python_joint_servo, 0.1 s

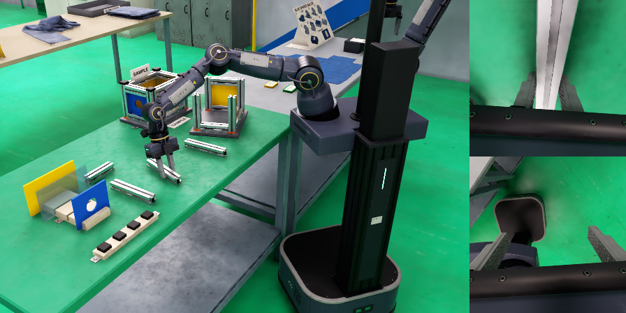R joints -14 -6 -12 106 -22 82 5, 333 -294 351, 0 0 -100, 0 -100 0, 110. L joints 71 61 -55 52 37 67 -83, -13 760 21, -24 -10 -96, 40 -91 0, 30. Torso joints 595. Base. Camera -1457 961 888, 83 -26 -49, -30 -95 0
right.servo_j([-0.251, -0.108, -0.217, 1.843, -0.376, 1.428, 0.095])
right.gripper.move(0.110)
left.servo_j([1.243, 1.065, -0.959, 0.905, 0.649, 1.164, -1.448])
left.gripper.move(0.030)
torso.move(0.595)
base.move(0.000, 0.000, 0.000)

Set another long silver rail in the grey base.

left.servo_j([1.243, 1.063, -0.960, 0.905, 0.649, 1.166, -1.449])
left.gripper.move(0.021)
